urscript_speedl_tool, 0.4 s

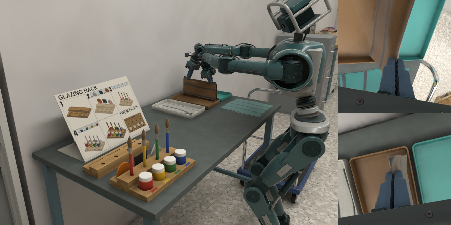R 127 471 1938, -31 95 11, 58 10 81, 2. L 263 472 1827, 27 86 43, 51 -50 70, 2. Base. Camera 614, 0 35 94, 100 1 0

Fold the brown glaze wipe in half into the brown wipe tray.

speedl(in_tool([-0.013, -0.033, 0.055, -0.09, 0.00, -0.01]), a=5) # right
rq_move(255) # right
speedl(in_tool([0.004, -0.059, 0.027, 0.00, 0.00, 0.00]), a=5) # left
rq_move(255) # left
set_base([0.000, 0.000, 0.000])
